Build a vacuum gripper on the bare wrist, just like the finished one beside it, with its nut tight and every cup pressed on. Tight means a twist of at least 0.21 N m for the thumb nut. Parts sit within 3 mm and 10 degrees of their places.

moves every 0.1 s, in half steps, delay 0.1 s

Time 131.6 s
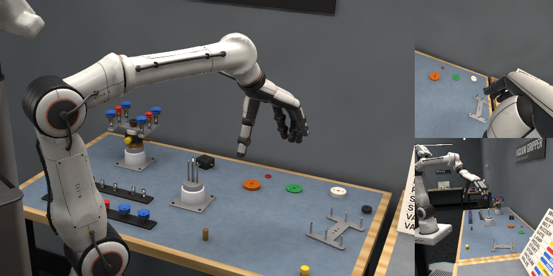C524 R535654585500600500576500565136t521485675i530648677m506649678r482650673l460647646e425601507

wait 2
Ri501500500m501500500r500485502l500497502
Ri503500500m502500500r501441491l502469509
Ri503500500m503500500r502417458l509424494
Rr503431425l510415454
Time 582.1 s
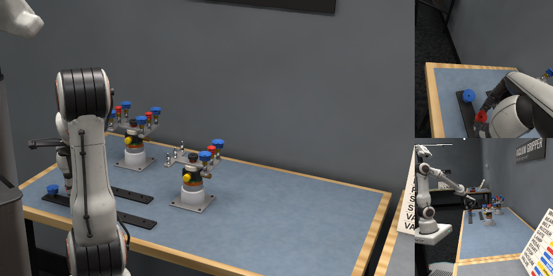C524 R396713637500600500472500596007t522547676i522587678m510564589r485560580l469560572e437600518

R535410504
R542404504
R544402508
R549398511
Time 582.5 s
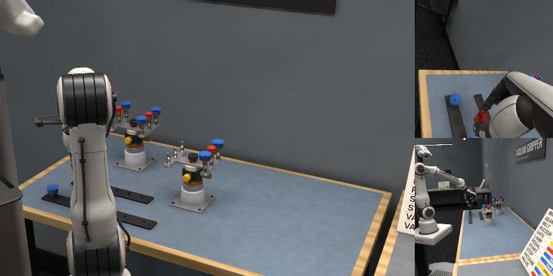C524 R404694638500600501472499596007t522547676i522587678m510564589r485560580l469560572e439600510

R553402512
R561412513
R580440515496498499500
R601466520496496499500
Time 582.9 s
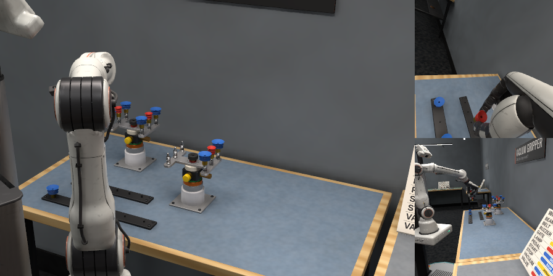C524 R414676640499600501472499596007t522547676i522586677m510564589r485560580l469560572e439600507

R609488518496496501500
R608496514496498501500
R604502513496498499500
R600504514496496499500
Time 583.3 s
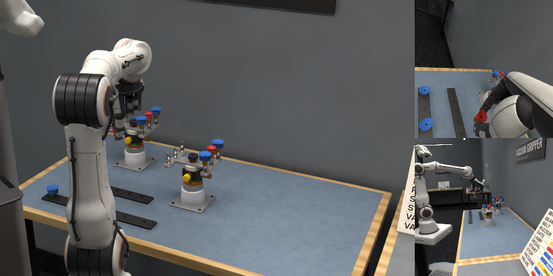C524 R439672644498600498469502595007t522547676i522586677m510564589r485560580l469560572e438600515

R602502513
R610496514496498499500
R612498513496496499500
R607504515
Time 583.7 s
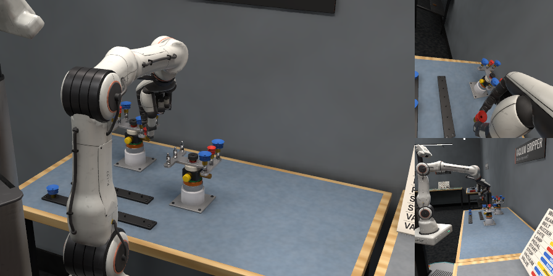C524 R462672648499600495466504594007t522547676i522586677m510564589r485560580l469560572e443601526

R573516511498498500500
R533524504
R510524500
R502516498
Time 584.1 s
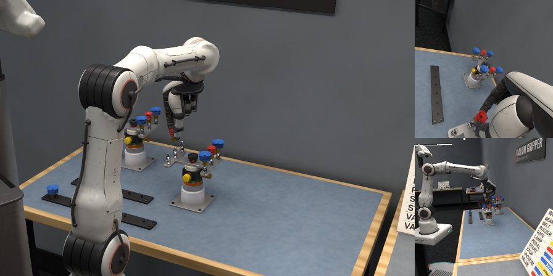C524 R475676650498600493465505593007t522547676i522586677m510564589r485560580l469560572e447602532

R499508496
hold
hold
hold
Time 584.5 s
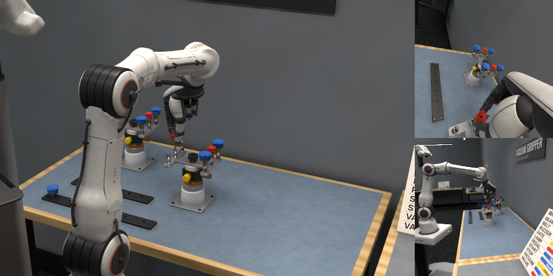C524 R475678650498600494465505593007t522547676i522586677m510564589r485560580l469560572e447602532

hold
hold
hold
R499498496
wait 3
R502500498
R504504497
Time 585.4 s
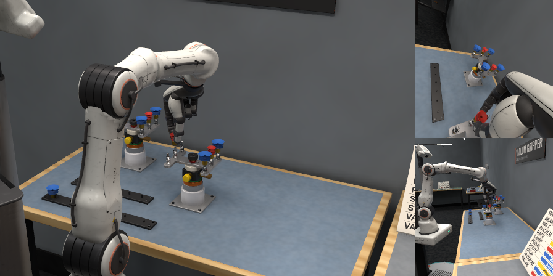C524 R475678649498600494465505593007t522547676i522586677m510564589r485560580l469560572e447602532

R503506495
R503506495
hold
hold
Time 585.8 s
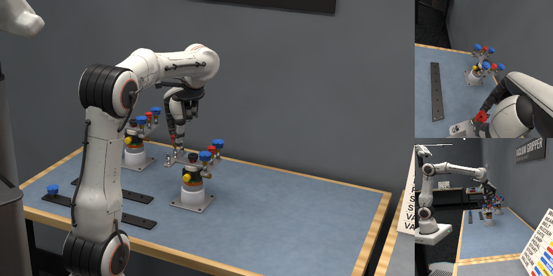C524 R476679649498600494465505593007t522547676i522586677m510564589r485560580l469560572e447602532

hold
R502502498
R502504498
R500506498
R499506496
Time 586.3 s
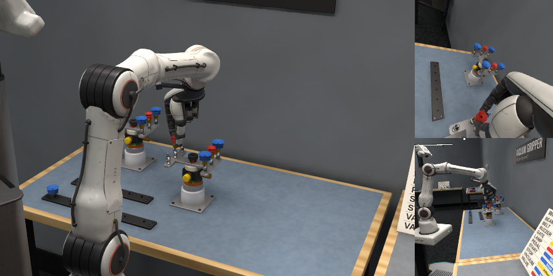C524 R476680649498600494465505593004t522549676i522585677m510564589r485561579l469560572e447602532

R499508496
R500508498
R500506498
R500504498
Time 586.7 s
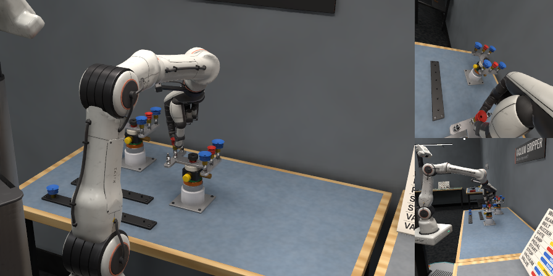C524 R476682649498600494465505593004t522549676i522585677m510564589r485561579l469560572e447602533

R500502498
R499504496t500511497r500501500
R501506496
R502506498
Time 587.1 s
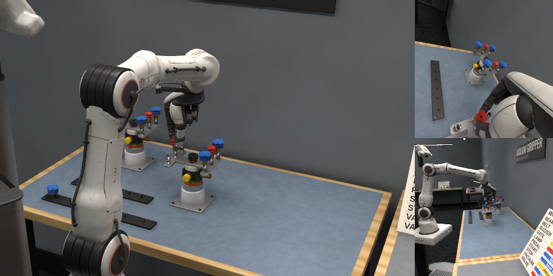C524 R476683650499600494465505593004t521549676i522585677m510564589r485561579l469560572e447602533

hold
R500508498
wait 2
R502504498t501509497i501493498
R501500496t501507498i501495499
R501496496t500505499i500497500
R500494498t500504499i500497500
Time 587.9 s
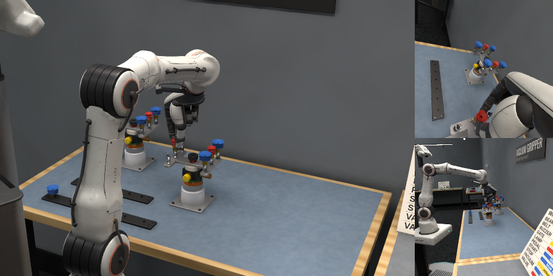C524 R476683650498600494465505593004t521549676i522585677m510564589r485561579l469560572e447602533

R500494498t500503499i500497499
Ri500498499m499499502r500499501l500499501
Rt500503499m499499503r500499502l500499502
Ri500498500m500499503r500499503l500499503
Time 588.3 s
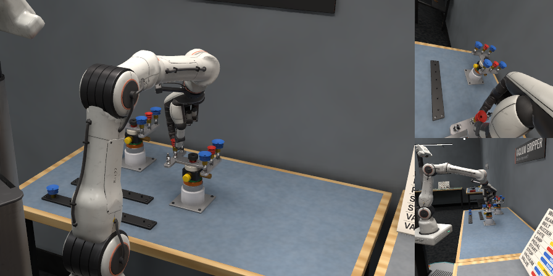C524 R476683650498600494465505593005t521548676i522586677m509563591r485561580l469559573e447602533

Rt500502500i500498500l500499501
Rt500501500i500499500m500500499r500500499l500500499
Rt500499500i500500499
Ri500501500
Rt500498500i500502500
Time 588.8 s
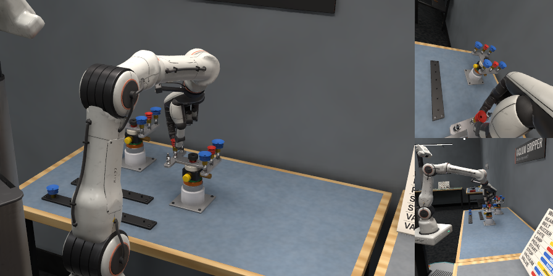C524 R476682650498600494465505593007t521547676i522586677m509563591r485560581l469558574e447602533

Rt500498500i500503500
Rt500493500i499506500m500500502r500500501l500500501
Rt500491500i499508500m500497505r500499503l500499502
Rm500499510r500497509l501498508
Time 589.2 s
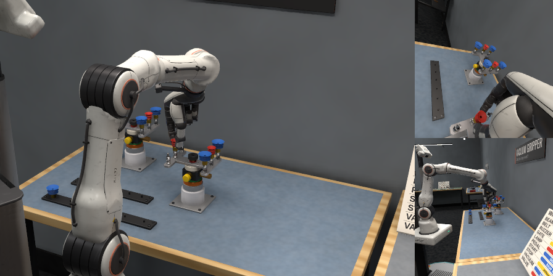C524 R476682650498600494465505593016t521540676i521593678m509562593r485560582l469558574e447602533

Ri500504500r500499508l501497508
Rm500501506r500499508l500499507
Rm500500503
Rm500500503r500499503l500500502
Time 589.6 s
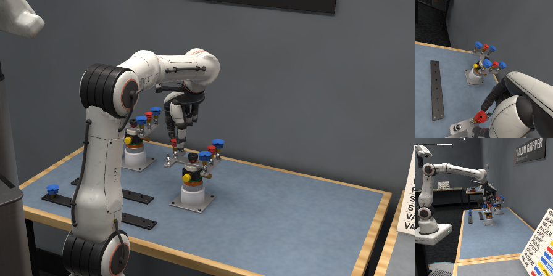C524 R476682650498600494465505593021t521537676i521597678m509561602r485558591l470556583e447602533

Rm500501503
hold
hold
R501488496
R501476496
